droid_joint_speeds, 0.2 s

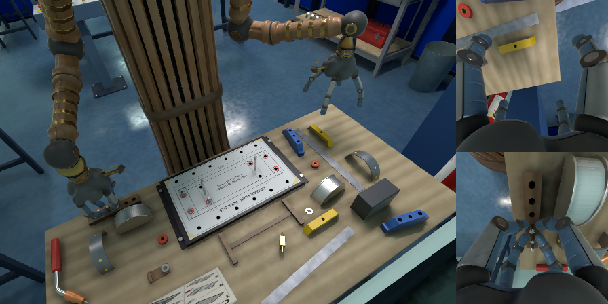R joints -16 -40 32 113 20 -78 32, 217 -446 51, 0 0 -100, 70 -72 0, 28, tips 0 -24 179, 24 0 179, 0 24 179, -24 0 179. L joints -7 -22 46 120 16 -104 -3, 283 520 175, 0 0 -100, -87 -50 0, 195, tips 0 110 179, 110 0 179, 0 -110 179, -110 0 179. Torso joints 693. Base. Camera 839 -231 813, -60 28 -75, 48 87 -6

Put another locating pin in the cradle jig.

[-0.05, 0.03, 0.00, -0.14, 0.00, 0.10, -0.01, 0.86, 0.000, 0.000, 0.000, 0.000, 0.000, 0.000, 0.000, 0.000, 0.000, 0.000, 0.000, 0.000, 0.00, 0.00, 0.00, 0.00, 0.00, 0.00, 0.00, 0.00, 0.000, 0.000, 0.000, 0.000, 0.000, 0.000, 0.000, 0.000, 0.000, 0.000, 0.000, 0.000, 0.000, 0.000, 0.000, 0.00]
